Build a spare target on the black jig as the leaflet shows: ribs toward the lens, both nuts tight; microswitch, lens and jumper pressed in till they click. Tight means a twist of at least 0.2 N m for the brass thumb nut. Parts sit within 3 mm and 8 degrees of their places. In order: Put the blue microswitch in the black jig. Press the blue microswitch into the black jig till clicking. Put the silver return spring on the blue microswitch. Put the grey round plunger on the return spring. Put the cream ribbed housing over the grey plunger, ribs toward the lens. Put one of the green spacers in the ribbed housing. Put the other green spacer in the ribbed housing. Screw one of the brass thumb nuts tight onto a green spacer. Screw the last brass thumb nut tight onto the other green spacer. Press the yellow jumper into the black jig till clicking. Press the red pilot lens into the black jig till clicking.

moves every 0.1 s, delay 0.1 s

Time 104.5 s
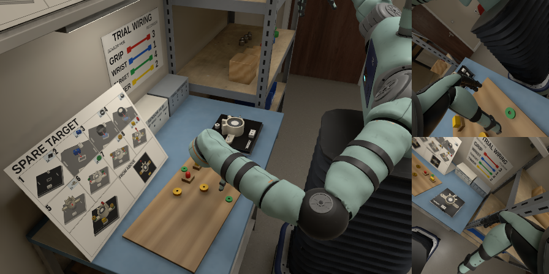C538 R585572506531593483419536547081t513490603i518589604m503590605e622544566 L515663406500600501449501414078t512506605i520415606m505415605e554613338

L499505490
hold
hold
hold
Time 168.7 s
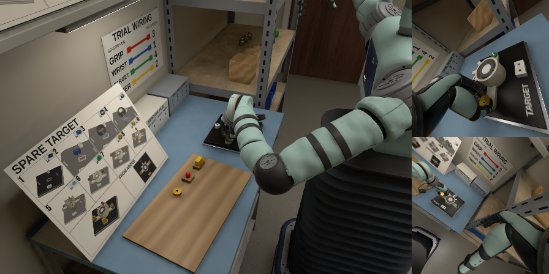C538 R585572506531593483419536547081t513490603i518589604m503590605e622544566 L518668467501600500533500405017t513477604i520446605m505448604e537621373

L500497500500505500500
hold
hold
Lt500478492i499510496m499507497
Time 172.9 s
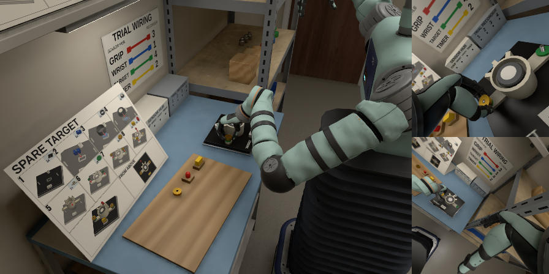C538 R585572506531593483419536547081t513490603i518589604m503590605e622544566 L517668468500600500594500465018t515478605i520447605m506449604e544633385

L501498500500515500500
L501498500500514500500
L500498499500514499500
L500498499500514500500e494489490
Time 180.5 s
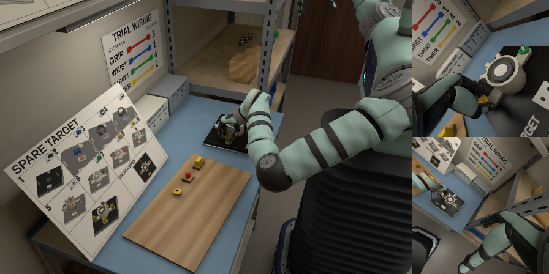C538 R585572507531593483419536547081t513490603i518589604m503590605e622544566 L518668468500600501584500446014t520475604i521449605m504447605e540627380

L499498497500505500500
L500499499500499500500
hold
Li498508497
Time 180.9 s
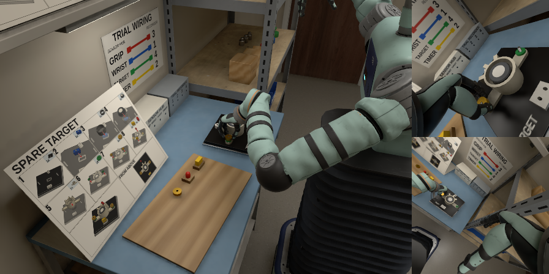C538 R585572507531593483419536547081t513490603i518589604m503590605e622544566 L519668469501600501583500445013t515474604i520452604m506446605e540627380

Lt490476489
hold
Lt496482493i499505498m499511495
L497498494t497494498i500502499m500504498
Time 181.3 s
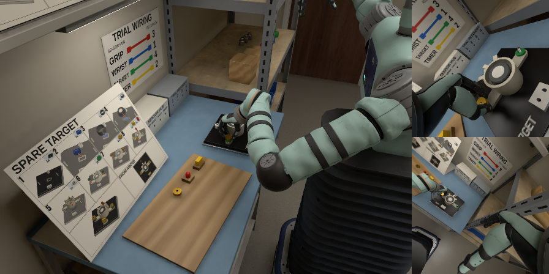C538 R585572507531593483419536547081t513490603i518589604m503590605e622544566 L519668469501600501583500445013t515474604i519452604m507446606e540627380

L497497494t500501500i500499500m500499500
L497498494t499501500m500499500
L497498494t498502500i499499500m500499500
L496498492t497501500i499499500m500498500
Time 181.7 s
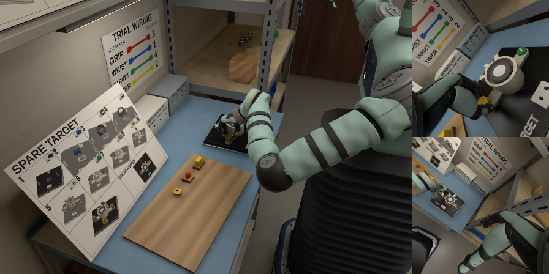C538 R585572507531593483419536547081t513490603i518589604m503590605e622544566 L518668468501600501583500444019t519477604i520448605m507443606e540627379

L495497491499497500500t496504500i499495500m500495500
L497498493499483500500t495509499i500489499m499490499
L500498498500468500500t495510499i500487499m499492499
L501498501500460501500t497507500i500490500
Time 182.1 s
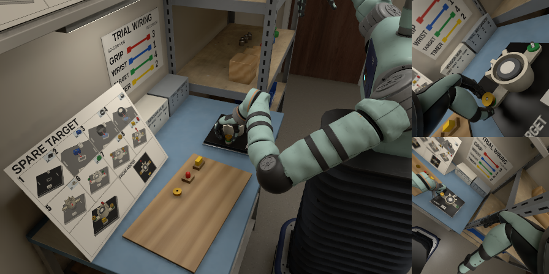C538 R584572506531593483419536547081t513490603i518589604m503590605e622544566 L516668466501600500592499460032t514483604i520440605m506437605e540628380

L502498501500459501500t499502500i500497500m499499500
L502498500500459501500
L501499499499462501500e529523542
L501499499499476501500
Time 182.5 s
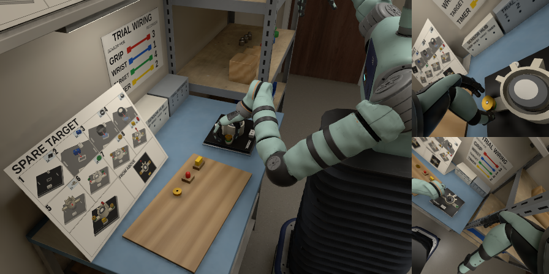C538 R585572507531593483419536547081t513490603i518589604m503590605e622544566 L516668466501600501597499526041t512488604i520434605m505434605e552641399

L502499500
hold
hold
hold
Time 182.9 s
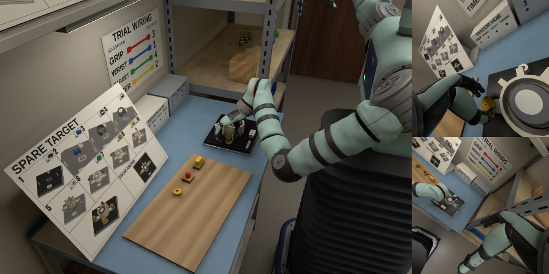C538 R585572506531593483419536547081t513490603i518589604m503590605e622544566 L516668466500600501594500533040t512487604i520434605m505434605e554643402

hold
hold
hold
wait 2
L501498500
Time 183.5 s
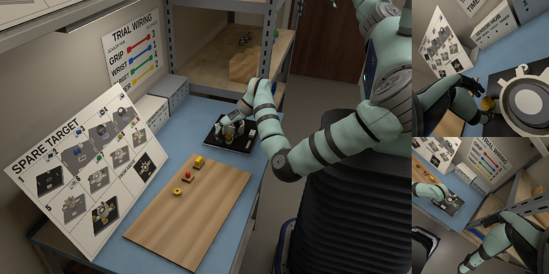C538 R585572506531593483419536547081t513490603i518589604m503590605e622544566 L516668467500600501594500533040t512487604i520434605m505434605e554643403

L502498501
L502499501
hold
hold
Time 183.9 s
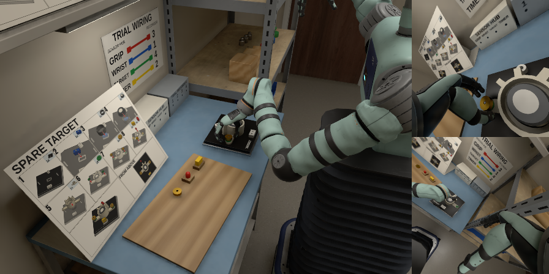C538 R585572506531593483419536547081t513490603i518589604m503590605e622544566 L517668467500600501594500533040t512487604i520434605m505434605e555643403

hold
Lt500494500i500505500m500505500
Lt500488500i500511500m500511500
Lt500488500i500512500m500512500
Lt500489500i500511500m500511500
Lt501498499i500498500m500499499
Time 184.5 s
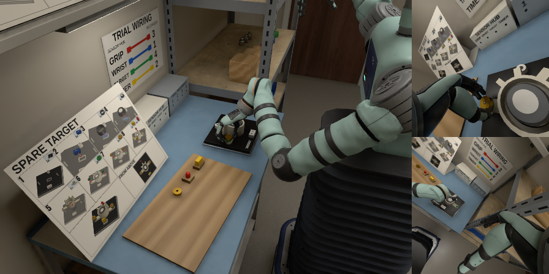C538 R585572506531593483419536547081t513490603i518589604m503590605e622544566 L517668467500600501595500533023t512481605i520444605m505445605e555643403

Lt502489497i499500499m500501498
Lt503479492i498505497m500505496
Lt503472489i498511496m499510495
Li499509497
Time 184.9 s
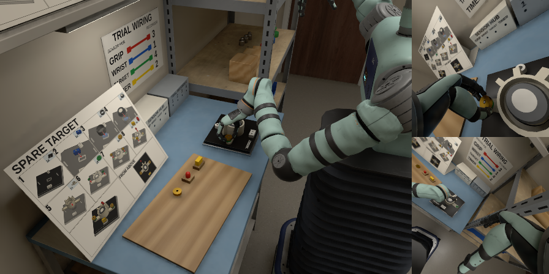C538 R585572507531593483419536547081t513490603i518589604m503590605e622544566 L517668467500600501595500533019t512478604i519446604m505447603e555643403

Lt504472489i499512497m499510497
L498498498500505500500t504472489m500510497
L498497498500514500500
L498498498500521500500
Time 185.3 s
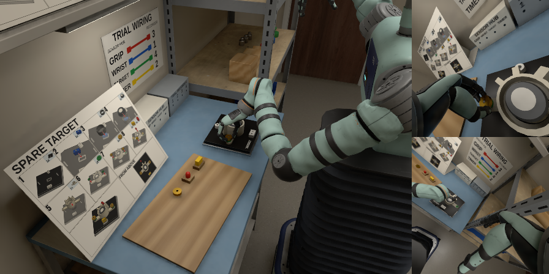C538 R585572507531593483419535547081t513490603i518589604m503590605e622544566 L517668467500600501595500530017t512478604i519446604m504449603e554642402

L498498499500523500500t502471488e477480475
L499498499500523500500
L499498500500523500500
L499498500500524500500t497471488m500506497
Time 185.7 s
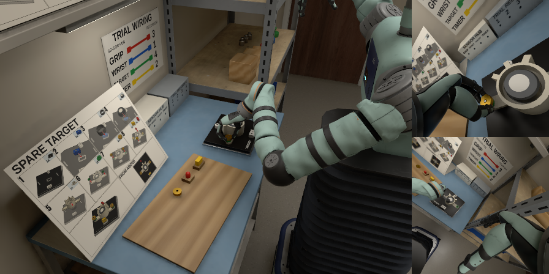C538 R585572506531594483419535547081t513490603i518589604m503590605e622544566 L517668467500600500600500498017t518478604i519446605m504451603e545635392

L499498500501524500500
L499497501501520500500t492471488i499514495
L500497501500512500500
L500497501500507500500t489472489m501504498
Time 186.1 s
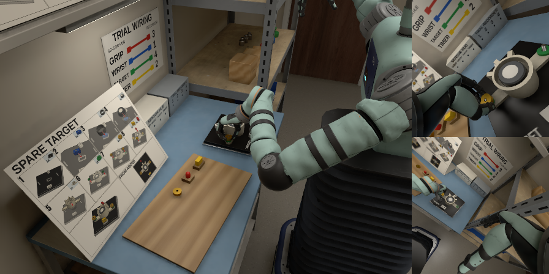C538 R585572506531593483419535547081t513490603i518589604m503590605e622544566 L517668467500600501593500464015t522477604i520445605m504452603e541629383

L500497501500506500500
L500497501500505500500t487473488
L501499500500500500500
Lt486473488
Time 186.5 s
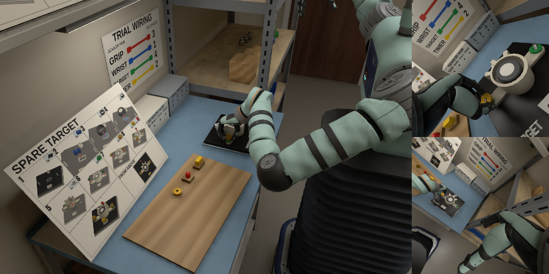C538 R585572506531593483419535547081t513490603i518589604m503590605e622544566 L517668466500600500591500459015t521476604i520444605m504452603e541629382

hold
Lt486473488
hold
L500499500t485473488m501506497
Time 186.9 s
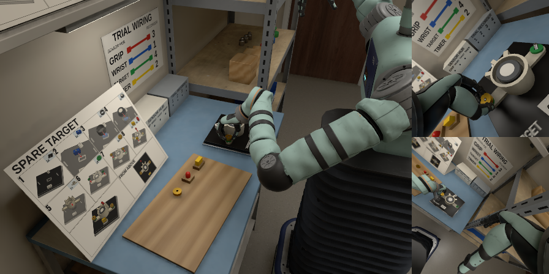C538 R585572506531593483419535547081t513490603i518589604m503590605e622544566 L518668467500600500592500461016t519476604i520444605m504451603e541629382

Lt494473488i497519493m501509496
Lt513483493i497517495m500509496
Lt513490497
hold
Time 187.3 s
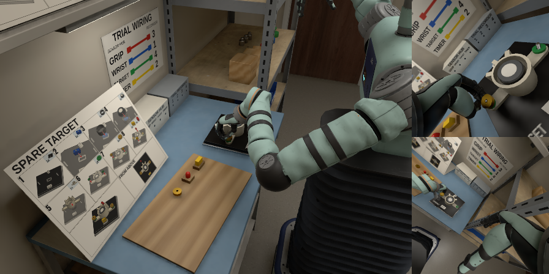C538 R584572507531593483419536547081t513490603i518589604m503590605e622544566 L516668467500600500592500460000t504457597i519449604m506452603e541629382

Lt510492498m499511496
Lt509496499i499513496m499510496
Lt508500502i499511497m499508497
Lt508505503i499508498m498505498
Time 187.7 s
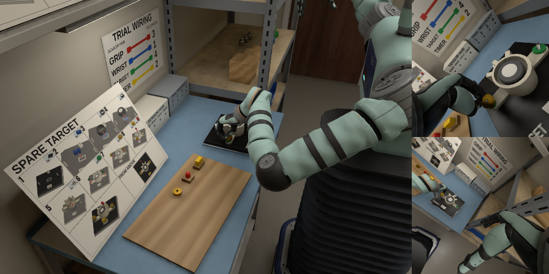C538 R584572506531593483419536547081t513490603i518589604m503590605e622544566 L516668467500600500592500460000t506456598i520448605m507452605e541629382

Lt508508504i499506498m498504498
Lt507510505i499505499m499503499
Lt507511505i500504499m499502499
Lt507512505
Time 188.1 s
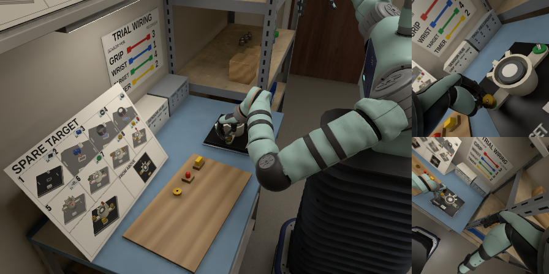C538 R584572506531593483419536547081t513490603i518589604m503590605e622544566 L516668467500600500592500460000t506457598i520447606m506451605e541629382

Lt507513506i499504499m500501500
Li499503499
hold
Lt507513505
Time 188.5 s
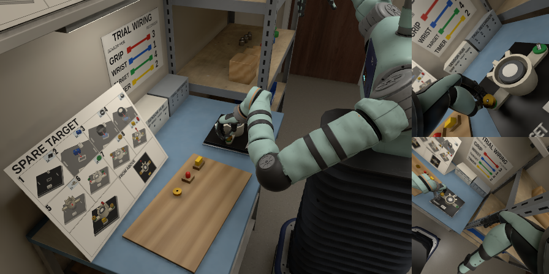C538 R584572506531593483419536547081t513490603i518589604m503590605e622544566 L516667466500600500592500460000t506458599i520447606m506450606e541628382

hold
Lt507514505
hold
hold
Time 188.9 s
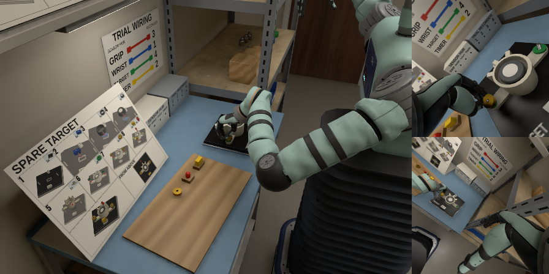C538 R584572506531593483419536547081t513490603i518589604m503590605e622544566 L516667466500600500592500460000t506458599i520447606m506450606e541628382

hold
hold
Lm500501499
hold
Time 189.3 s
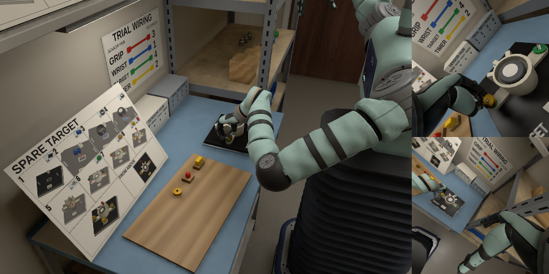C538 R584572506531593483419536547081t513490603i518589604m503590605e622544566 L516667466500600500592500460000t506459599i520447606m506450606e541628382

hold
hold
Lt507512505
Lt507511505i499504499m499502499
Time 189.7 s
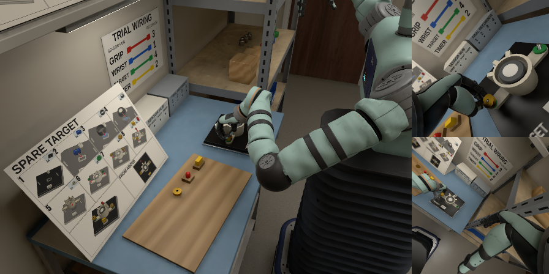C538 R584572506531593483419536547081t513490603i518589604m503590605e622544566 L516667466500600500592500460000t506459599i520447606m506450605e541628382

hold
hold
hold
hold
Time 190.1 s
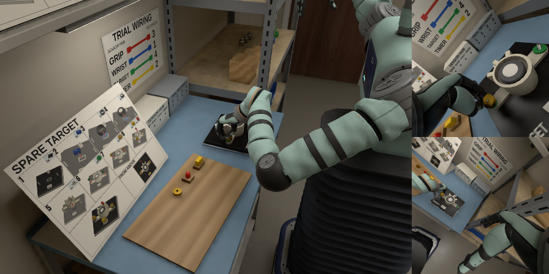C538 R584572506531593483419536547081t513490603i518589604m503590605e622544566 L516667466500600500592500460000t506459599i520447606m505450605e541628382

hold
hold
hold
hold
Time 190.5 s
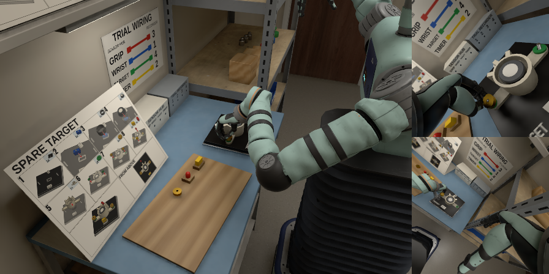C538 R584572506531593483419536547081t513490603i518589604m503590605e622544566 L516667466500600500592500460000t506459599i520447606m505450605e541628382

hold
hold
hold
hold
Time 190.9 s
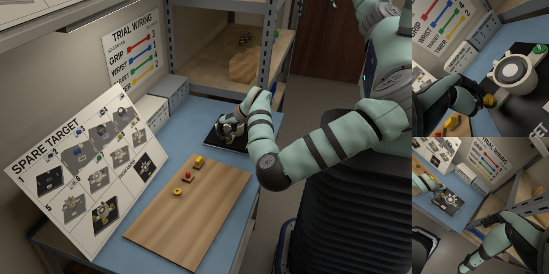C538 R584572506531593483419536547081t513490603i518589604m503590605e622544566 L516667466500600500592500460000t506459599i520447606m505450605e541628382

hold
hold
hold
hold
hold
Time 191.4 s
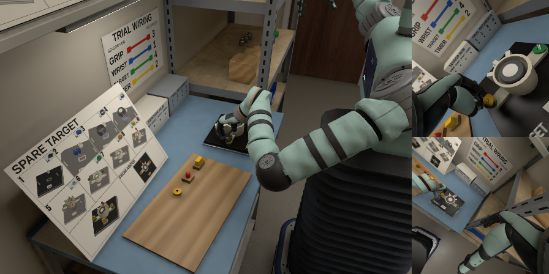C538 R584572506531593483419536547081t513490603i518589604m503590605e622544566 L516667466500600500592500460000t506459599i520447606m505450605e541628382

hold
hold
hold
hold
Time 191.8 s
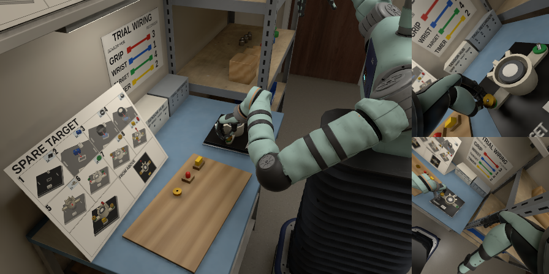C538 R584572506531593483419536547081t513490603i518589604m503590605e622544566 L516667466500600500592500460000t506459599i520447606m505450605e541628382

hold
hold
hold
hold
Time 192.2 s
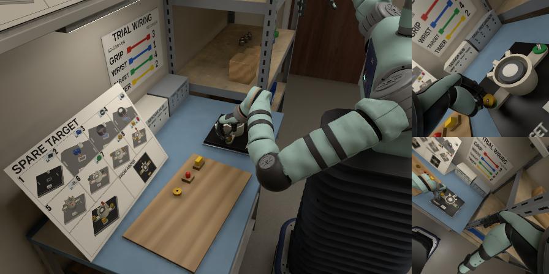C538 R584572506531593483419536547081t513490603i518589604m503590605e622544566 L516667466500600500592500460000t506459599i520447606m505450605e541628382

hold
hold
hold
hold
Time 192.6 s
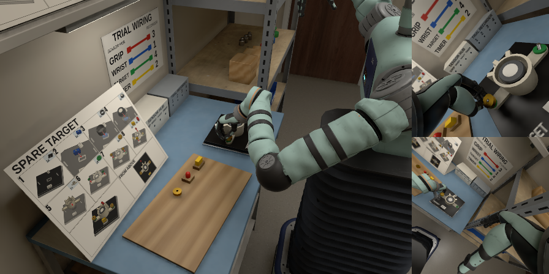C538 R584572506531593483419536547081t513490603i518589604m503590605e622544566 L516667466500600500592500460000t506459599i520447606m505451605e541628382

hold
hold
hold
hold
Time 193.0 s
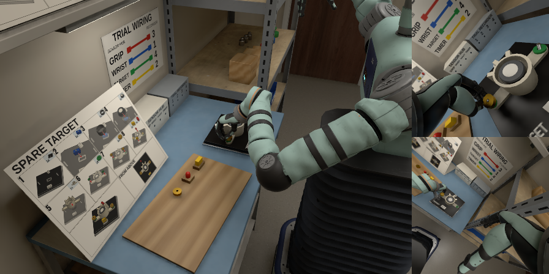C538 R584572506531593483419536547081t513490603i518589604m503590605e622544566 L516667466500600500592500460000t506459599i520447606m505451605e541628382

hold
hold
hold
hold
hold
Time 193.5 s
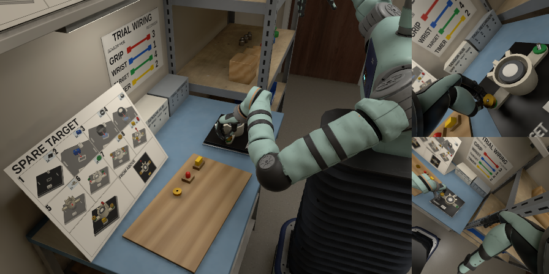C538 R584572506531593483419536547081t513490603i518589604m503590605e622544566 L516667466500600500592500460000t506459599i520447606m505451605e541628382

hold
Lt506511505m500501500
Lt505516505i500500499m500497500
Lt504522505i500493499m500489500
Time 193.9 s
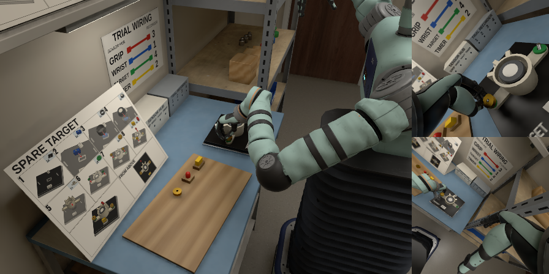C538 R584572506531593483419536547081t513490603i518589604m503590605e622544566 L516667466500600500592500460000t506459599i520447606m505450605e541628382

L505501501t504526505i500489499m500485500
L505499501t506528505i500489500
L504497501t507529505i500493500
L502490500t509521501i500498500
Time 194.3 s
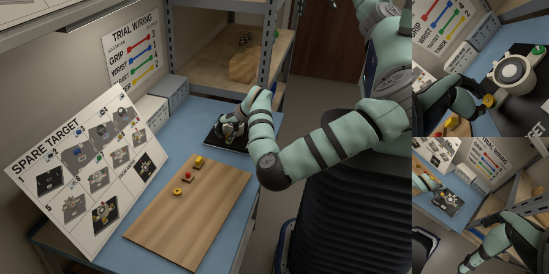C538 R585572506531593483419535547081t513490603i518589604m503590605e622544566 L517667467500600500592500460032t509481604i520436605m505436605e541629382

L499485497t503505501
L491483486t501497500
L483483474500501500500t498493500
L476487466500503500500t499495500
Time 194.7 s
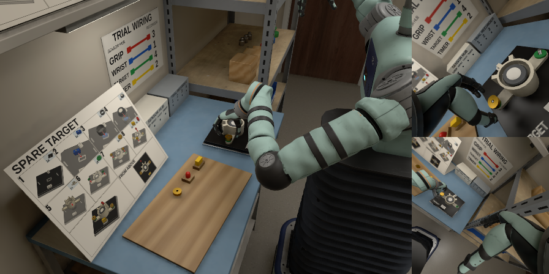C538 R585572507531593483419536547081t513490603i518589604m503590605e622544566 L516662464500600500592500460044t514492605i520435605m505435605e539626380

L472493462500503500500
L471497460500503500500
L472498460500503500500
L472499461501503500500
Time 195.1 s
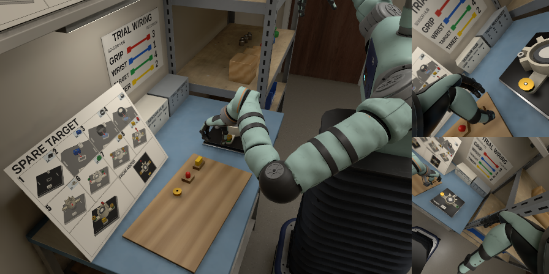C538 R585572506531593483419536547081t513490603i518589604m503590605e622544566 L504659448500600500590500456039t513487605i520435605m505435605e540620364

L471500461501503500500
L472502461500503500500
L473503461500503500500
L473503462500503500500
